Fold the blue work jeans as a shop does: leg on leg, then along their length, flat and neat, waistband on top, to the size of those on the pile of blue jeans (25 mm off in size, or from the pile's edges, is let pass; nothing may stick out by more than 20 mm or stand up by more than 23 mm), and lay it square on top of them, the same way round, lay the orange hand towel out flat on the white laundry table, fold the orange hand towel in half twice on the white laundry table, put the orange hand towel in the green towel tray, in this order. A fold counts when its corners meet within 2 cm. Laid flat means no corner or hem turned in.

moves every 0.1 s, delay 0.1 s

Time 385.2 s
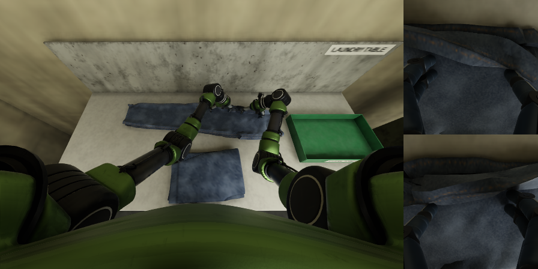C563 R579682382501598520598503482099t500441646i512558647m488557647e566641286 L527683390501598522600500495099t500559646i512443647m488443647e470627303 E500563

R502498520 L499499521
R502499520 L499499520
R503499520 L498499520
R503499520 L498499520
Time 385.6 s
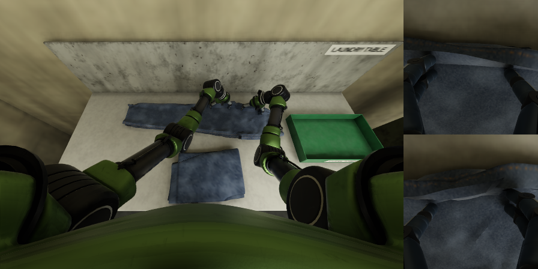C563 R580682389501598520598503482099t500441646i512558647m488557647e567638292 L527683397501598522600500495099t500559646i512443647m488443647e472621309 E500563

R503499519 L499499520
R502499517 L499499517
R501499513 L499499513
L499498507
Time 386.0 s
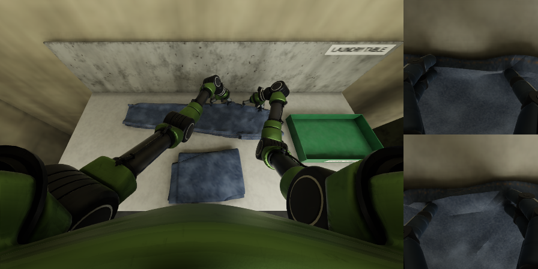C563 R581682395501598520598503482099t500441646i512558647m488557647e569633298 L527684404501598522600500495099t500559646i512443647m488443647e474611316 E500563

hold
hold
hold
hold
hold
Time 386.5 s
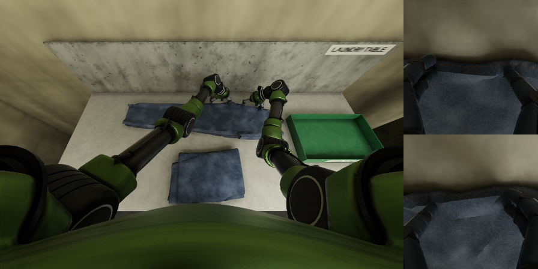C563 R581682397501598520598503482099t500441646i512558647m488557647e570632300 L528683406501598522600500495099t500559646i512443647m488443647e474607319 E500563

hold
hold
L498498497
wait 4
R500492499501500500500 L498492496501500500500
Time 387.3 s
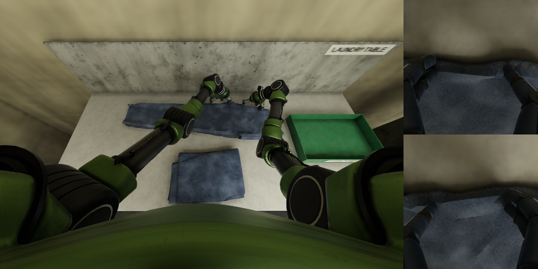C563 R581682397501598520598503482099t500441646i512558647m488557647e570632300 L527683406501598522600500495099t500559646i512443647m488443647e474607319 E500563

R501485499502500500500 L496484495502500500500
R503476499503500500500 L491475493503500500500
R505472497503501500500 L483471491503499500500
R509474494501505501500 L467472488503495499500
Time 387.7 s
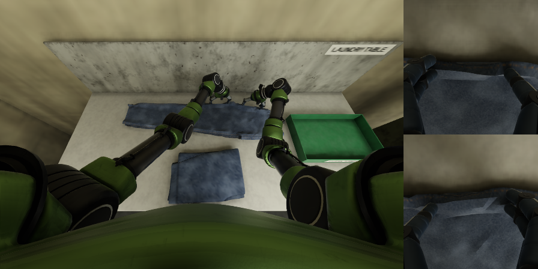C563 R582677397500597522598504482099t500441646i512558647m488557647e570632299 L526678405501597524600500495099t500559646i512443647m488443647e473613315 E500563

R513480491500510502500 L452477486501491498500
R517485490498512503500 L440481485500489497500
R518488489498513503500 L435483485500488497500
R519490489498513503500 L434485485500489497500
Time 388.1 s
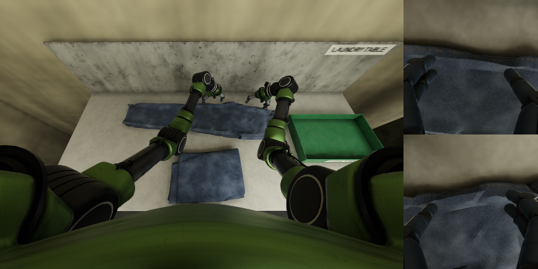C563 R586671395500598522596506472099t500441646i512558647m488557647e571633298 L511671401501597526600498504099t500559646i512443647m488443647e465625307 E500563

R519491488498513503500 L434486484500489497500
R520491488498513502500 L435487484500489498500
R520490489498513502500 L435488483499488498500
R519490489498513502500 L435488483499488498500
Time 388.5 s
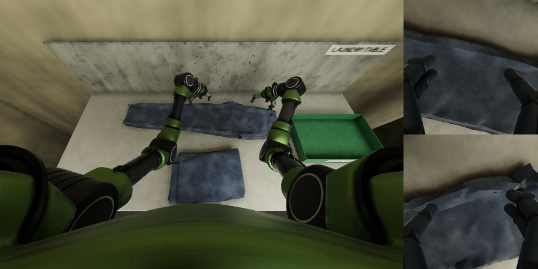C563 R593668391500598520591508458099t500441646i512558647m488557647e573634295 L491667396501597526599495516099t500559646i512443647m488443647e454634299 E500563

R519490489498512503500 L435488484499489497500
R518492489498512503500 L435488487500489497500
R517493490499511502500 L434490489499489498500
R515494490499511502500 L433493491499487498500
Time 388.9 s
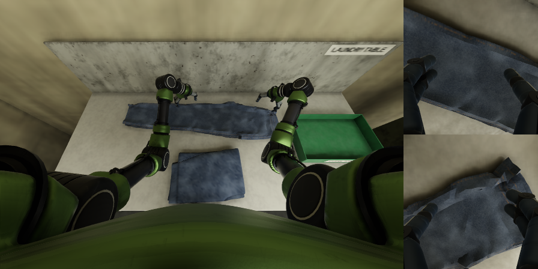C563 R600665388500598517583510446099t500441646i512558647m488557647e575635294 L470663392501597526595491529099t500559646i512443647m488443647e446639293 E500563

R514495491499510501500 L432495493498486498500
R513496491499510501500 L433498495498485497500
R513498491499510501500 L434500496497485497500
R512498491499509501500 L433502497498485497500
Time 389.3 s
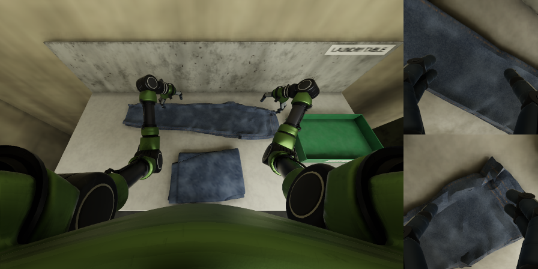C563 R605664385500599516576511436099t500441646i512558647m488557647e577635292 L448661390500597524589489543099t500559646i512443647m488443647e438641290 E500563

R512498492499509501500 L433501497498485498500
R512497492500509501500 L432501498498485498500
R512498493500509502500 L433502498498486498500
R513498493499509502500 L434502498498486498500
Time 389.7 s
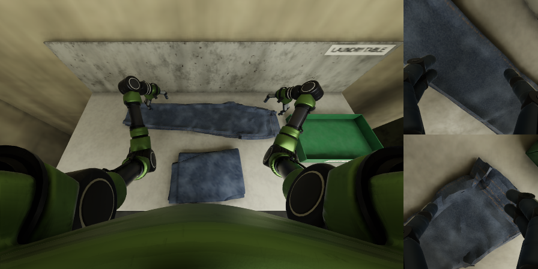C563 R609664383500599516569511429099t500441646i512558647m488557647e578636290 L427662389500598521581488558099t500559646i512443647m488443647e431641290 E500563

R513499493499509502500 L435501498498486498500
R513498492499509501500 L435501497498485498500
R512499492499509501500 L434501495498485497500
R512498491500509501500 L432501495498485497500
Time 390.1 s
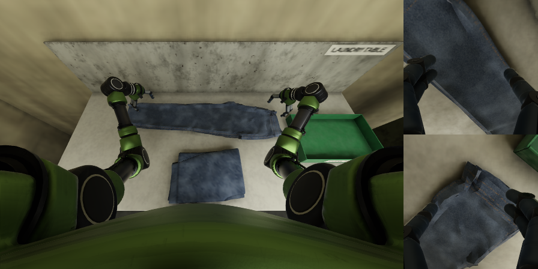C563 R613664380500599514561512422099t500441646i512558647m488557647e579637289 L406663389499598519570487570099t500559646i512443647m488443647e424639291 E500563

R511498491500509501500 L432501496498486497500
R511498492500508501500 L439501497498487498500
R510499494499507501500 L447502498498489499500
R508499495499506501500 L460502499499491499500
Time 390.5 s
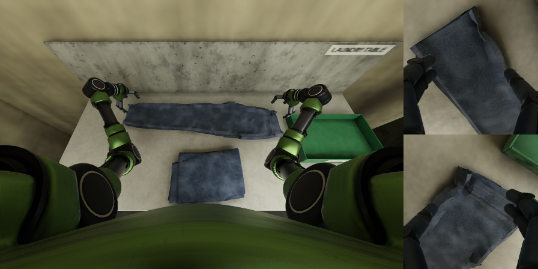C563 R617663378500599514553512416099t500441646i512558647m488557647e579637287 L385664388500599516557487581099t500559646i512443647m488443647e415635294 E500563

R506499496 L470502500499493499500
R504499497 L483501500
R502499498500501500500 L491500499
hold
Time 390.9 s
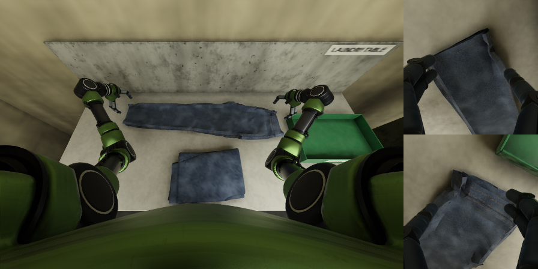C563 R619663377500599513550512414099t500441646i512558647m488557647e580637286 L375665388500599515551487585099t500559646i512443647m488443647e410632295 E500563

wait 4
R500500498 L501499500
R501500498 L502500500
hold
hold
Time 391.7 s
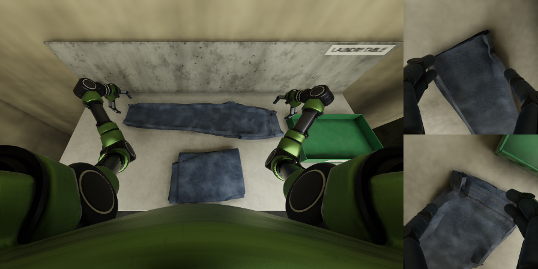C563 R619663377500599513549512414099t500441646i512558647m488557647e580637286 L375664389500599515551487585099t500559646i512443647m488443647e410632295 E500563

hold
hold
R500501500500502500500t500502500i500499500m500499500 L500501501500498500500
R499502502499505500500t500507501i500495501m500495501 L499502503499496500500t500495500i500503500m500504500
R499505504498508501500t500505500i500495500m500496500 L499505506498493500500t500498500i500502500m500503500
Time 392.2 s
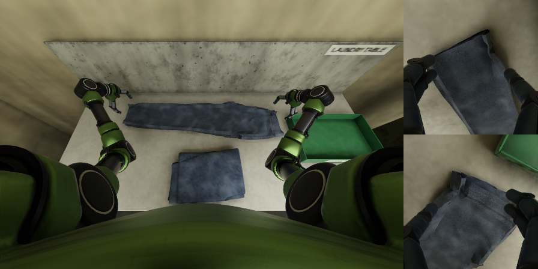C563 R619663377500599513548512413098t500442646i512557647m488557647e580637286 L376665389500599515550487586099t500559646i512443647m488443647e410632295 E500563

R499506506498510501500t500508500i500492500m500492500 L498507508498490499500t500493500i500507500m500508500
R499509509497513501500t500510499i500490499m500490499 L498510511497487499500t500490500i500511500m500511500
R498510510496516501500t500511500i500489500m500489500 L497511513496484499500t500490500i500511500m500511500
R498511511495518501500t500511500i500488500m500488500 L497512515495483499500t500490500i500511500m500511500
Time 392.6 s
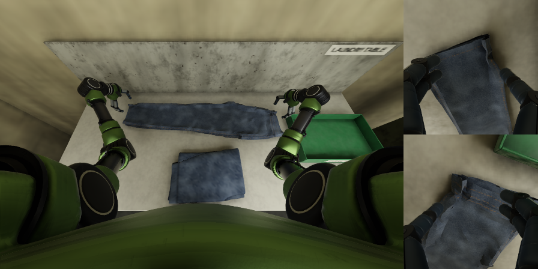C563 R619666379500599510538509408078t500453646i512548646m488548647e579637287 L375668392499599512540490591082t500550646i512451647m488452647e410631297 E500563

R498512511495519501500t500512500i500488500m500488500 L497513516495483499500t500490500i500511500m500512500
R498512510496518501500t500512500i500488500m500488500 L497514516496483499500t500489500i500511500m500512500
R498513509496517501500t500512500i500488500m500488500 L498515514496484499500t500489500i500512500m500512500
R499516507497514501500t500511500i500488500m500488500 L499517511497486500500t500488500i500512500m500512500
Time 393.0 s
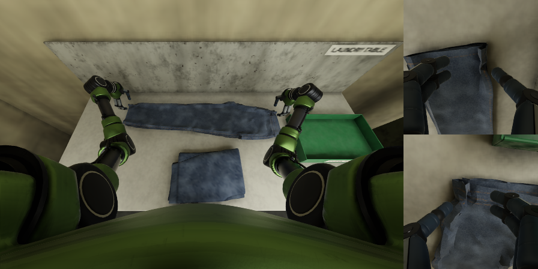C563 R619670383500600504518504402051t500466646i512534647m488534647e578636290 L374672397499600506521495598057t500538646i512463647m488465647e410628302 E500563

R499520505497510500500t500505500i500495500m500495500 L499520508497489500500t500487500i500513500m500512500
R500521504498507500500t500505500i500495500m500495500 L499521506498491500500t500492499i500506499m500504499
R499519503498505500500t500504499m500497499 L500519505498493500500t500490497i500508498m500508498
R500515502499504500500t500508498i500494499m500494499 L500515504499495500500t500496500i500504500m500504500
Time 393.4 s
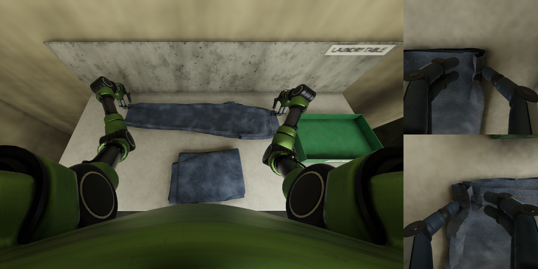C563 R618677385499600501506501400034t500475646i512526647m488526647e577635291 L374679400499600502509498600033t500525646i512475647m488476646e411625305 E500563

R499511501499503500500t500502500i500499500m500498500 L499510503t500493498i500505499m500505499
R500506500t500498500i500499500 L499506502500498500500t500487496i500510498m500509498
Lt500498500i500502500m500501500
Lt500495499i500505499m500505499
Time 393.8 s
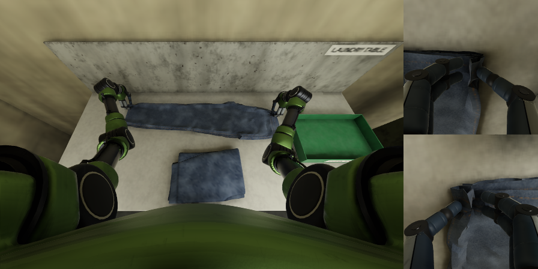C563 R618680385499600500503500400029t500477645i512523646m488523647e577635292 L374682401499600501505499600014t500515643i512483645m488483645e411624307 E500563

Lt500507503i500496502m500496502
hold
Lt500506502i500496501
R500500499
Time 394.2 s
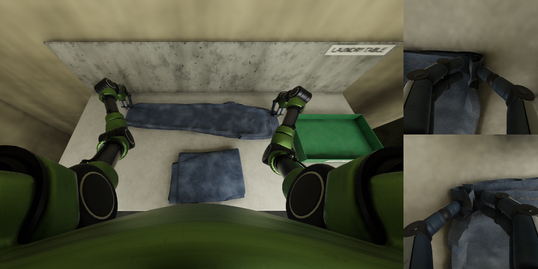C563 R618680386499600500503500400031t500476645i512523647m488523647e577635292 L374683402499600501505499600021t500519645i512481647m488481646e411623307 E500563

R500502499 L500501498
R500504499 L500503498
R500505499 L500505499
R500506499 L500506499
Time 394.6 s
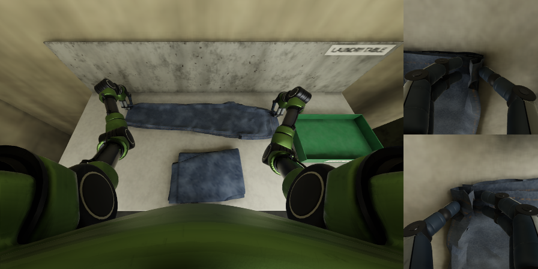C563 R618681386499600500503500400031t500476645i512523647m488523647e577635292 L374683401499600501505499600024t500521646i512480647m488480647e411624307 E500563

R500506499 L500506499
R500507499 L501506499
R500506499 L501505499
R500505499 L501504499
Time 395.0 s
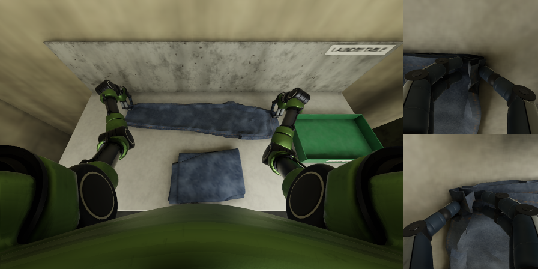C563 R618683386499600500503500400031t500476645i512523646m488523647e577635292 L374686402499600501505499600024t500521646i512480646m488480647e410623307 E500563

L500503499
hold
hold
Rt500501500i500498500m500498500 Lt500503500i500497501m500496500
R500499498i500499500m500499500 L500501498i500496501m500495500
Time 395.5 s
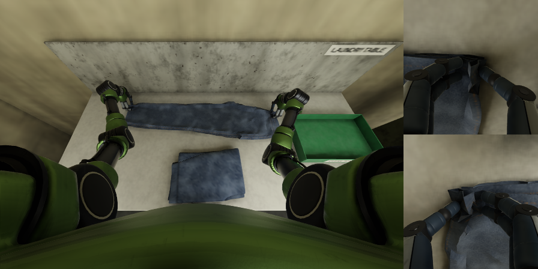C563 R618684386499600500503500400031t500476645i512523646m488523646e577635292 L374686402499600501505499600024t500521646i512480646m488481647e410623308 E500563

R500496496t500498500i500502500m500502500 Lt500503500i500495501m500494500
R500494494t500492500i500508500m500508500 L500502497t500504500i500493501m500492500
R500494493t500496500i500505500m500505500 L501502496i500493501
R500496492t500490500i500513500m500513500 L501502495t500505500i500489501m500490501
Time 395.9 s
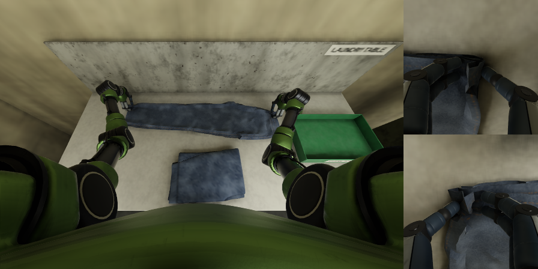C563 R618683385499600500503500400033t500474645i512524646m488524646e577636291 L373686402499600501505499600030t500524646i512478646m488477646e410623307 E500563

R500497492t500497500i500506500m500508500 L500501495500500500500
R500498493t500490500i500511500m500512500 L500502495t500505500i500487501m500490501
R500499493t500496500i500503500m500503500 Li500490500m500492500
R500499493t500490500i500509500m500509500 L500502496t500506500i500488500m500490500
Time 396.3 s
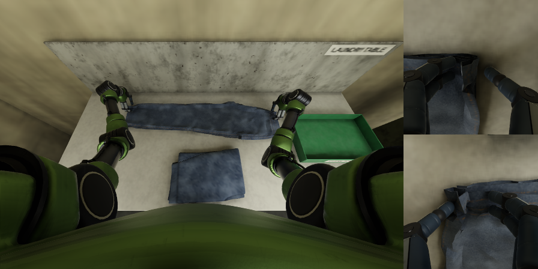C563 R618682383499600500503500400051t500466645i512534646m488534646e576637290 L373686401499600501505499600043t500529646i512469647m488469646e411624307 E500563

R499499493m500506500 L500502496m500492500
R499499495 L500502496t500503500
Lm500497500
Li500498501
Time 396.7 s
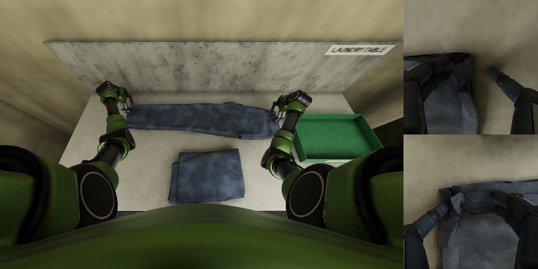C563 R618682381499600500503500400068t500457645i512541646m488542646e575638288 L373686400499600500505500600057t500535646i512461646m488461646e411625306 E500563

Li500500501m500500501
Li500501501m500501501
Li500502501m500502501
Li500503501m500503500
Li500503501m500503500
Li500504500m500504500
Li500504500
L500501499i500504500m500504500
R500498500 L500498498
R500497500t500502500i500498500m500498500 L500494498i500503500
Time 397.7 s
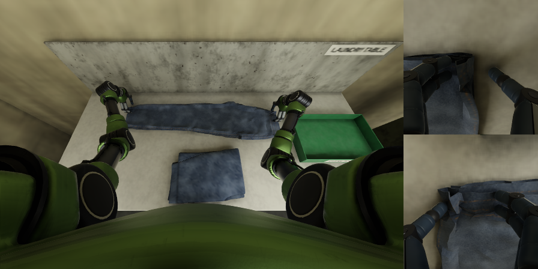C563 R618682381499600500503500400069t500457645i512542646m488542646e575638288 L373686400499600500505500600053t500535646i512465647m488465647e411625306 E500563

R499495500500501500500t500507500i500495500m500495500 L500489497
R499494501t500514498i500489499m500489499 L501485497
R499493502t500523496i500482498m500482498 L501482496i500499500m500499500
R500494503t500527493i500478496m500478496 L500483494t500495500i500505500m500505500
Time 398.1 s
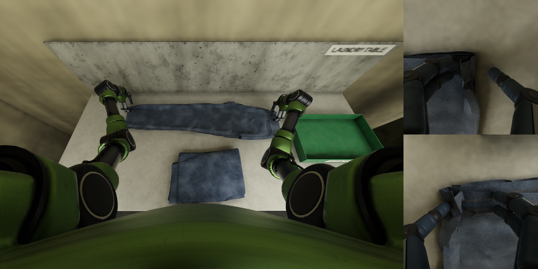C563 R618681381499600500502500400058t500463645i512538646m488538646e576638288 L374683399499600500505500600051t500535646i512467647m488467647e411626305 E500563

R500495504t500523494i500480496m500480496 L500486491
R499497504t500512497i500487498m500487498 L499491488t500488500i500511500m500512500
R499498505t500488506i500506503m500506503 L500495485t500494499i500504499m500505499
R500498505t500488507i500508504m500507504 L500498483t500498500i500502500m500502500
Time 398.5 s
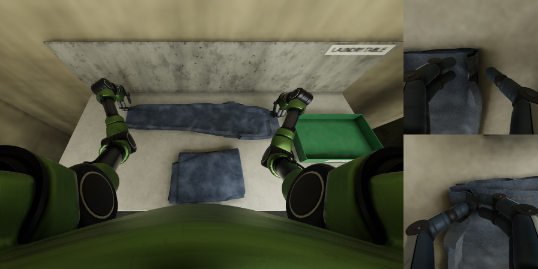C563 R618680382499600500502500400009t500490639i512515642m488515642e576637290 L374679397499600501505499600040t500529646i512472647m488472647e412627303 E500563

R500498506t500489505i500506503 L500499481t500495500i500508500m500505500
R500499506t500497502 L500501483t500489500i500511500m500511500
R500502504 L499505485t500488500i500512500m500512500
R501504502 L500509490t500497499i500502499m500502499
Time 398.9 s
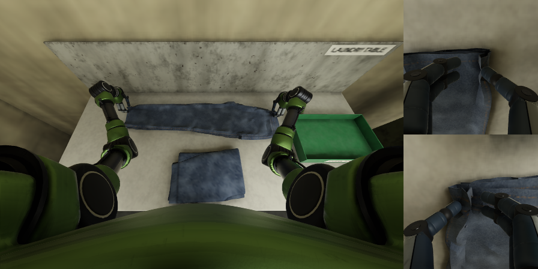C563 R618680385499600500502500400028t500477645i512522646m488522646e576636291 L374679392499600501505499600025t500522646i512480647m488479647e413631299 E500563

R501506500 L500513493t500490496i500508497m500508497
R501506500 L501514496t500498500i500501500m500502500
R501505499 L500512497t500491497i500507498m500508498
R500504499 L500509497t500486494i500511496m500512496
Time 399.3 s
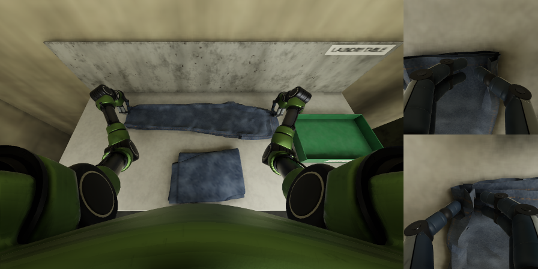C563 R618681385499600500502500400028t500477646i512522646m488523646e577635292 L373682389499600501505499600007t500512643i512488645m488487645e413633297 E500563

R500502499 L500505498t500501501i500500501m500500501
Lt500502501i500499501m500499501
Lt500497499i500503499m500504499
Lt500502502i500499501m500499501
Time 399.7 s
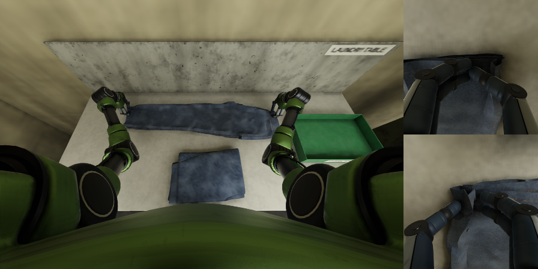C563 R618682385499600500502500400028t500477646i512522646m488523646e577635292 L373685389499600501505499600000t500508643i512491645m488491645e413633296 E500563

Lt500499500i500501500m500501500
Lt500507504i500496503m500495503
Lt500505502i500497502m500496502
R500501499 L500501499m500497501
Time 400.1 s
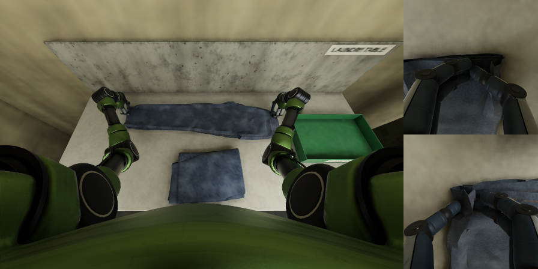C563 R618682385499600500502500400028t500477646i512522646m488523646e577635292 L373685389499600501505499600000t500508644i512492645m488492645e413633296 E500563

R500502499 L500502499
R500504499 L500503499
R500504499 L500504499
R500504499 L500504499
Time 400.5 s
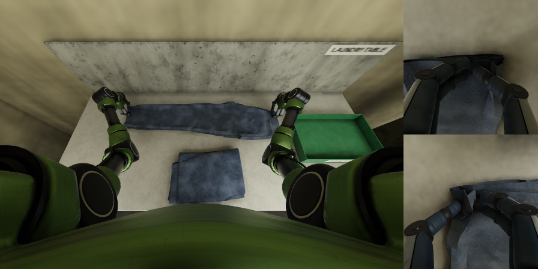C563 R618683386499600500502500400028t500477646i512522646m488523646e577635292 L373685389499600501505499600005t500512645i512490646m488490646e413633296 E500563

R500504499 Li500498500
Ri500500501
Rm500499501 Lm500499501
hold
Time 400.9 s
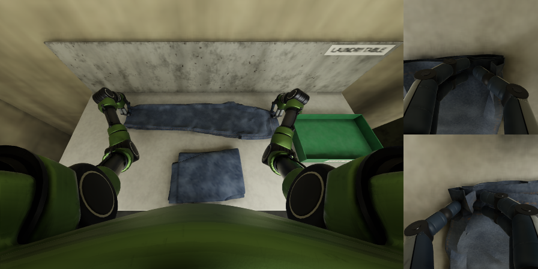C563 R618684386499600500502500400028t500477646i512522646m488522646e577635292 L373686389499600501505499600005t500512645i512490646m488490646e413633297 E500563

hold
Li500497502m500498501
R500501499t500497500i500504500m500503500 Lt500506501i500492502m500493501
R500501498i500505501 L501502501t500507501i500491502m500492501
R500501496t500496500i500507501m500505500 L501502503t500508501i500490502m500491501
R500502494t500496500i500508501m500507500 L501501505t500511500i500485501m500487500
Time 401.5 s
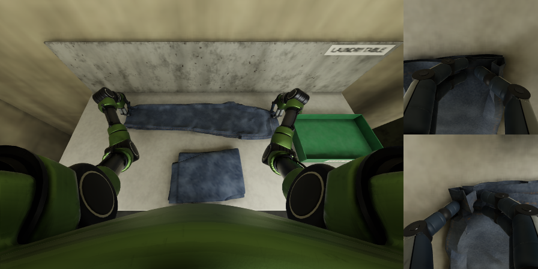C563 R618684386499600500502500400032t500475646i512523647m488523647e577635292 L373686390499600501505499600010t500514645i512488646m488487646e413633297 E500563

R500502494t500496500i500509500m500508500 L500501506t500511501
R500501494t500495500i500511500m500510500 L500502506t500517501i500481501m500483500
R500501494i500510500m500509500 L500501506
R500501494t500494500i500512500m500511500 L501501506t500520500i500480500m500483500
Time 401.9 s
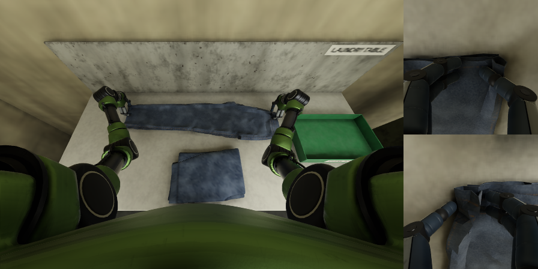C563 R618684384499600500502500400044t500470646i512531646m488530646e576636291 L373686392499600501505500600030t500523645i512477646m488475646e413632298 E500563

R500502494i500510500m500510500 L501501507t500518500i500482500
R500502494t500494500i500511500m500511500 L501502507t500521499i500479499m500485499
R500501494t500494500i500510500m500510500 L500501507t500519499i500481500m500486500
R500501494t500494500i500510500m500510500 L500501506t500519498i500482499m500486499
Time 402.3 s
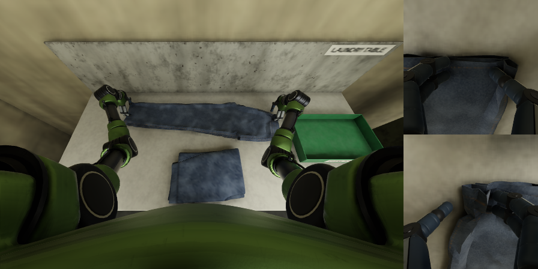C563 R618684383499600500502500400059t500464646i512541646m488539646e576637290 L374686394499600500505500600061t500539644i512460645m488461645e412630300 E500563

R500502493t500494500i500509500m500510500 L500501506t500520498i500482499m500485499
R500502493t500495500i500507500m500509500 L500501506i500487499
R500501494m500506500 L500500506t500512500i500493500m500492500
Ri500502500 L500500505t500493502i500506502m500505502
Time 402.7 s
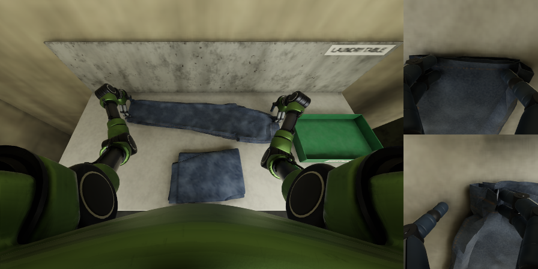C563 R619684381499600499502499400074t500457646i512549646m488548646e576638289 L374686396499600500505500600092t500554643i512443645m488448645e412628302 E500563

R500502497i500500501m500501501 Lt500478502i500518502m500516502
Ri500498501m500500501 L501501500t500466498i500526500m500525500
Ri500497501m500499501 L501502499t500468495i500526499m500526498
Ri500496501m500498501 Lt500478495i500520498m500521497
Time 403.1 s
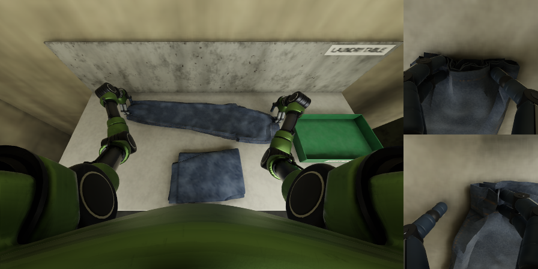C563 R618684381499600499502499400075t500456646i512549646m488548646e576638288 L374686397499600500505500600054t500533644i512461646m488462646e412627304 E500563

Ri500496501m500498501 Lt500489499i500513499m500514499
Ri500495500m500498500 Lt500497501i500506500
Ri500495500m500497500 Lt500501503m500504501
Ri500494500m500497500 Li500501501
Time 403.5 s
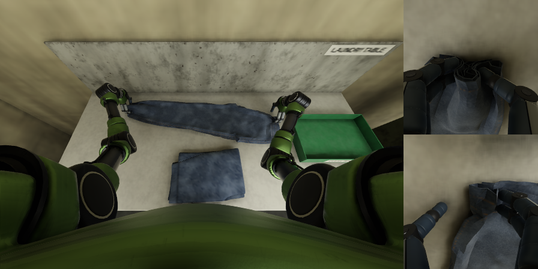C563 R619684381499600499502499400072t500456646i512546646m488545647e576638289 L374686398499600500505500600025t500519642i512476645m488477645e412627304 E500563

Rm500497500 Lt500503502i500499501m500501501
Ri500495500
R500500500t500499499i500496500m500499500 Lt500504501i500498501m500499501
R500496500 L500501499t500513502i500491501m500491501
R500491500t500499500 L499501498t500511502i500493501m500492501
R500486500 L499501496t500519501i500485501m500484501
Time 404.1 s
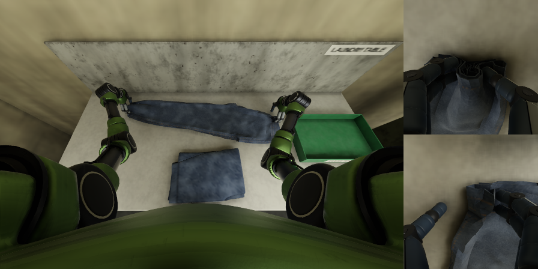C563 R618684381499600499502499400071t500456645i512543646m488543646e575638288 L374686398499600501505499600036t500526645i512472646m488473646e412627304 E500563

R499482500i500499500 L499501493t500508501i500494501m500493501
R499478500i500501500m500501500 L500502491t500516500i500487500m500486500
R499478500i500502500 L500502490t500508499i500493499m500492500
R500479499 L500502490t500516499i500484499m500482500
